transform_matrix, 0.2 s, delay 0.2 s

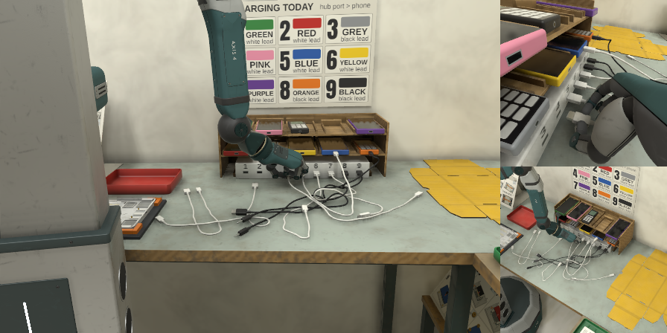R 270 -511 832, 53 -17 -83, -31 -95 0, 4, tips 17 35 106, 19 61 108, 6 46 62. Base. Camera -742 -263 1178, 95 -14 -29, -15 -99 -3
matrix: 0.788 -0.307 0.533 0.270 -0.254 -0.952 -0.172 -0.511 0.560 0.000 -0.829 0.832; gripper: 0.004; thumb: 0.017 0.035 0.106; index: 0.019 0.061 0.108; middle: 0.006 0.046 0.062
base: 0.000 0.000 0.000

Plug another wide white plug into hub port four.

matrix: 0.795 -0.299 0.529 0.271 -0.245 -0.954 -0.172 -0.510 0.556 0.007 -0.831 0.832; gripper: 0.000; thumb: 0.018 0.043 0.102; index: 0.020 0.052 0.104
